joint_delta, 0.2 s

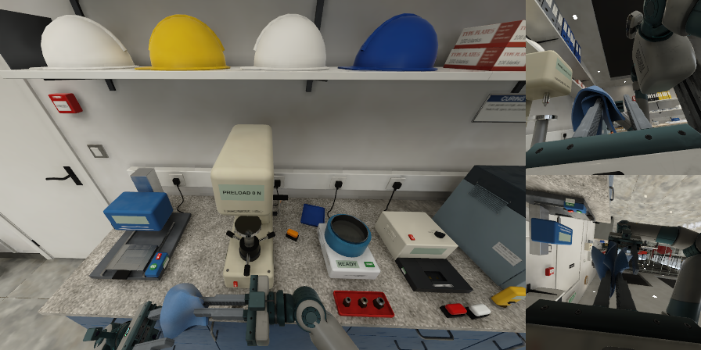R joints 1 14 -41 131 69 -53 136, 310 159 1148, 0 100 -6, -100 0 1, 12. L joints -21 12 18 105 143 -102 -83, 277 220 1134, 0 -82 57, -100 0 0, 50. Torso joints 915. Camera 140 4 1658, 83 2 -56, 3 -100 0

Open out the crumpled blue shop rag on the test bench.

R528495498540419423601497 L501501501504502504504500
